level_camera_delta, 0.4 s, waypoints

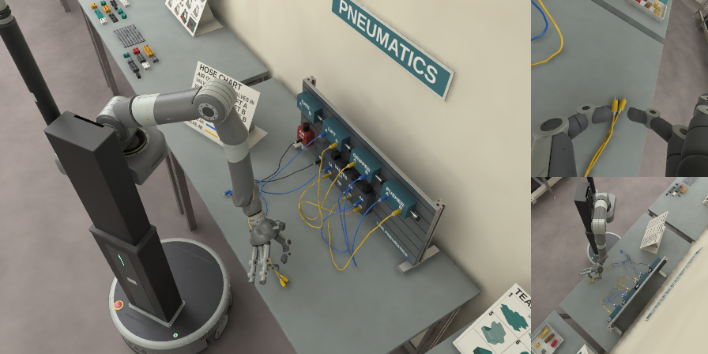R 20 1447 818, 42 67 -61, -62 -28 -74, 23, tips 0 -24 158, 30 125 157, 0 22 160, -30 124 157. Base. Camera 1515, -2 76 64, 100 2 0

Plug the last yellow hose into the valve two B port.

R502510497500500499501t500500500i500500500m500500500r500500500
